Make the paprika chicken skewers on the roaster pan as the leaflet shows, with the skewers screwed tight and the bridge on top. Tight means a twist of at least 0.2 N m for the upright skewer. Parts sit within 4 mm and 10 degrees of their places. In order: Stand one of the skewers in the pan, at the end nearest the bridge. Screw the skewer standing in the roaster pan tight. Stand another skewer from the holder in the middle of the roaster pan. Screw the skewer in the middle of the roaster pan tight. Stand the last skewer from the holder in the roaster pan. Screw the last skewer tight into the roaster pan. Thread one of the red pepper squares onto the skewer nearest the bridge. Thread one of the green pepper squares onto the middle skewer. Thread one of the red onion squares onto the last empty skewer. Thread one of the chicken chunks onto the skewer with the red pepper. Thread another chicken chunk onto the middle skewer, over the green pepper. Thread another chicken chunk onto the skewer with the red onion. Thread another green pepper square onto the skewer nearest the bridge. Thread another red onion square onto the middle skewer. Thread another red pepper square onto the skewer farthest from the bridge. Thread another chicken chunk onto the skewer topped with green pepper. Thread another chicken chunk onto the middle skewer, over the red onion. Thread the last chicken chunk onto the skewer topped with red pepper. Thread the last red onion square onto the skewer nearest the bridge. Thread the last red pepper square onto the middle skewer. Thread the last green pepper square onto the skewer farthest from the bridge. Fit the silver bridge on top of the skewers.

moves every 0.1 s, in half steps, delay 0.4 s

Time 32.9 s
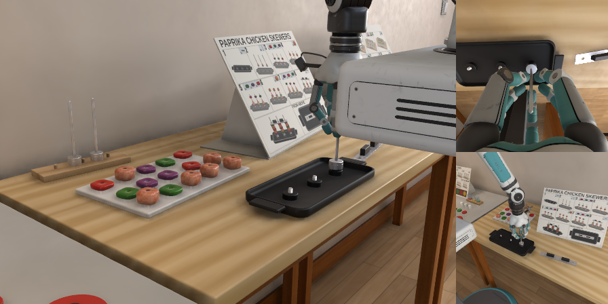C517 R556561483500600500600500500024t500480647i519494647m512516646r488516646l480494647e571410434

R500498500500396500500
R502498501500394500500
R502498501500394500500
R501498498500396500500
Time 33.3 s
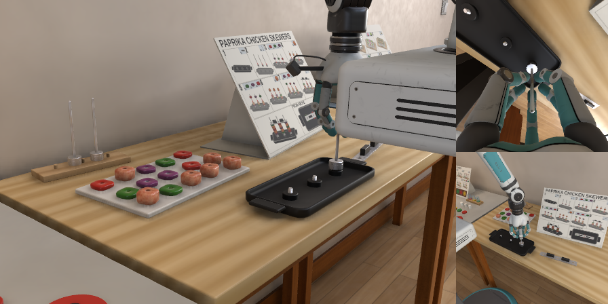C517 R556561483500600500571500570024t500480647i519494647m512516646r488516646l480494647e571410434

R501498498500396500500
R503500499500396500500
R502500501500396500500
R500498500500396500500
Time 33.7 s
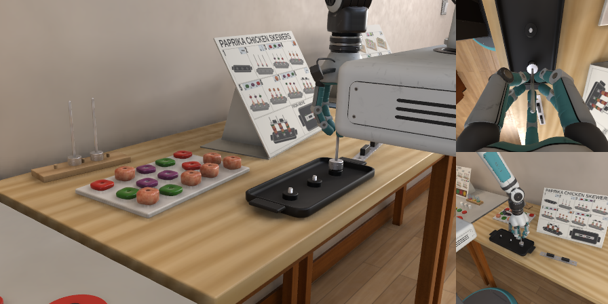C517 R556560483500600500501500600024t500480647i519494647m512516646r488516646l480494647e571410434

R501498498500396500500
R501498498500396500500
R503498499500396500500
R502498501500396500500
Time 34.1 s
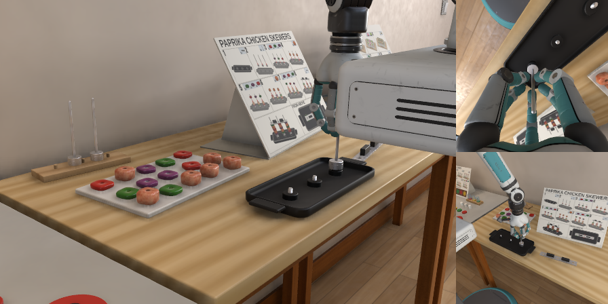C517 R556560483500600500424500565024t500480647i519494647m512516646r488516646l480494647e571410434

R503500499501396498500
R501500498501396498500
R501500498500396500500
R500498500500396500500
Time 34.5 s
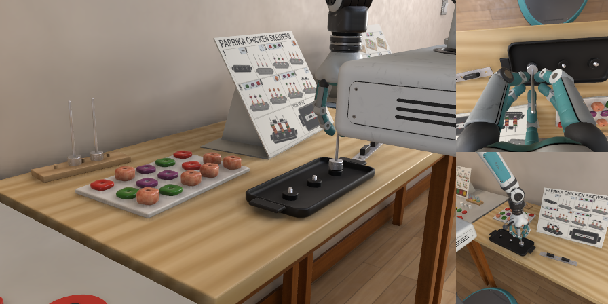C517 R556560483500600500400500503024t500480647i519494647m512516646r488516646l480494647e571410434

R503498499500396500500
R503498499500396500500
R503498499500396500500
R500500500500414500500t500503500i497501500m499498500r502498500l503501500
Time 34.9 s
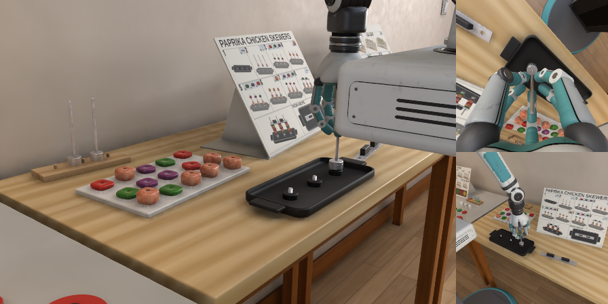C517 R556561483500600500427500432024t500480647i519494647m512516646r488516646l480494647e571410434

R501500498500456500500t500507500i495501500m497495500r504495500l507502500
R501500498500488500500t500505500m494493500r506492500l505502500
Rt500505500i495502500m497496500r503496500l506502500
Rt500505500i495502500m497496500r503495500l506502500
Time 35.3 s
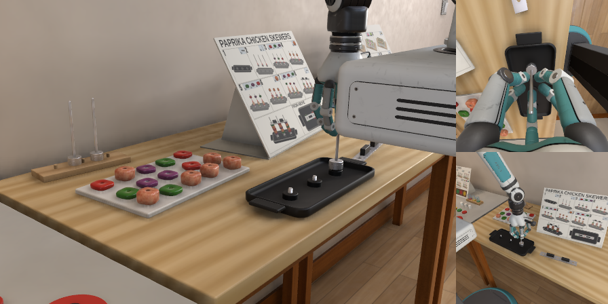C517 R556560483500600500494500400024t500480647i519494647m512516646r488516646l480494647e571410434

Rt500501500i497501499m499498499r502498499l503501499
Rt500507496i489503494m493491494r507490494l511503493
Rt500502500i497501499m498498500r501498499l502501499
Rt500505498i492503496m496494497r505494496l508502496
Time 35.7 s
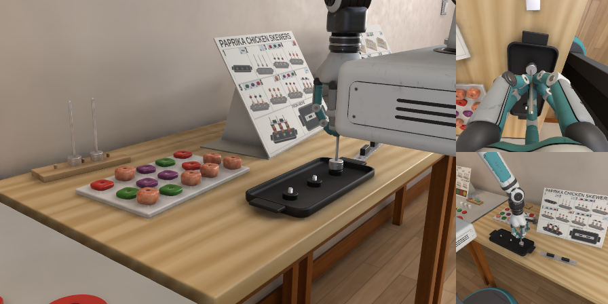C517 R556561483501600500506500400011t500486647i514496647m508511647r493511647l486496647e571410434

Rt500512493i483506489m490486489r511485488l518506489
Rt500519487i473509479m484478479r517477479l527509479
Rt500520486i473509478m484477477r518476476l529510476
R504498499500520500500t500517488i477508482m486481482r516479480l525509480
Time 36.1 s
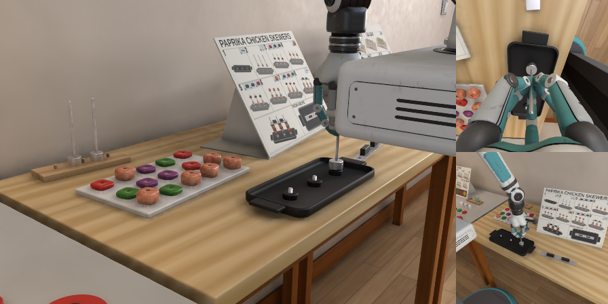C517 R556561483501600500505500400005t500489646i511497647m507509647r493508646l490497646e571410434

R504498499500560500500t500518487i475508480m485478480r517477477l528510477
R503498499502592501500t500519486i474509478m485477478r518475475l529510475
R503498499502604501500
R504498499500606500500
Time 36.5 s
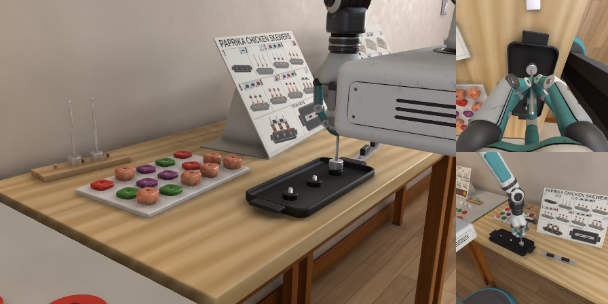C517 R556561483501600500504500400000t500492645i507497644m504507644r495506645l492497645e571410434

R504498501499604502500
R502498501500604500500
R504498501500606500500
R504498501500606500500
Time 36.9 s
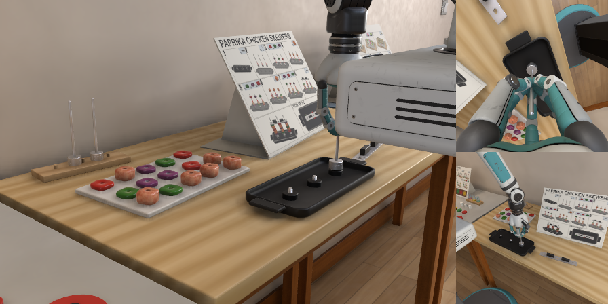C517 R556561483500600500442500419000t500492645i507498644m504507644r495507645l492497645e571410434

R504498501500606500500
R504498501500604500500
R504498501500604500500r516474475l529510475
R504498501500606500500
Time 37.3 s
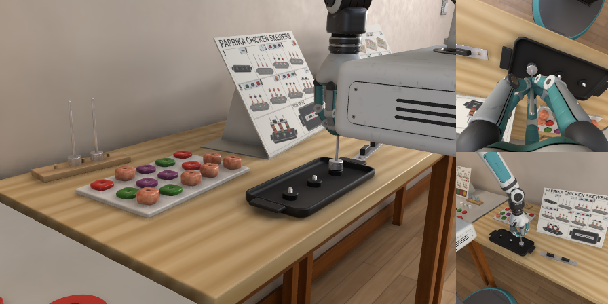C517 R556561483500600500401500483000t500493644i507498644m504507644r495507645l492498645e571410435

R504498501500606500500
R504498499500604500500
R504498499502604501500
R504498499502606501500i475510479l528511475
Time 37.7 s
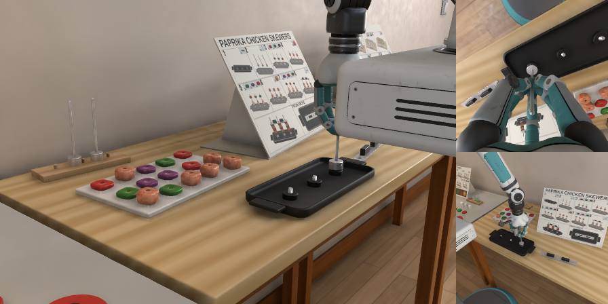C517 R556561483500600500418500557000t500493644i507498644m504507644r495507645l493498645e571410435

R504498499499606502500
R504498499499604502500
R504498499500604500500
R504498499500606500500
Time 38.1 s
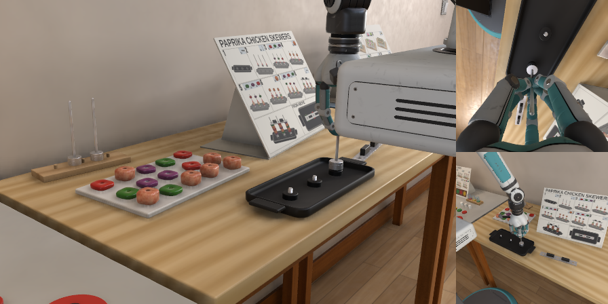C517 R556561483500600500481500598000t500492644i507497644m504507644r495507645l493497645e570410434

R504498499500606500500i474510478m484478478r515474475
R504498499500604500500
R504498499500604500500
R504498499500606500500
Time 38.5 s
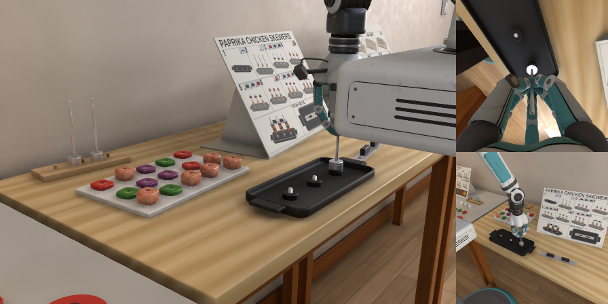C517 R556561483500600500555500583000t500492645i507498645m504506644r496506645l493497645e571410435

R504498499500606500500
R504498499500606500500
R504498499500604500500
R504498499502604501500
